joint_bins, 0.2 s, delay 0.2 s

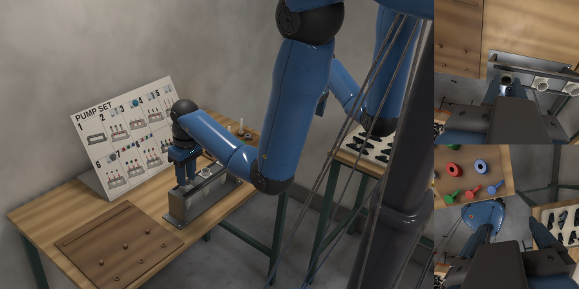R joints 30 -14 121 0 -107 -30, 306 -345 981, 0 0 -100, 0 -100 0, 94. L joints -8 0 100 0 -100 8, 432 167 940, 0 0 -100, 0 -100 0, 30. Torso joints 845. Base. Camera -261 859 1710, 53 -64 -55, -76 -65 2

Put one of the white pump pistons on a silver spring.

106 139 117 127 128 150 104 128 129 133 128 123 128 80 128 128 128 128
